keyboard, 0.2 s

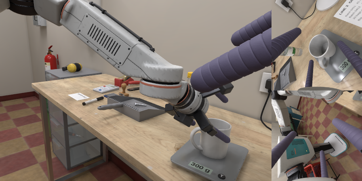R 60 -13 177, -59 57 57, 78 21 59, 116. L 226 230 520, 70 56 44, 22 41 -88, 116. Camera 358, 1 28 96, 100 -3 0

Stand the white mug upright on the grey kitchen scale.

L> a22 r29 s13
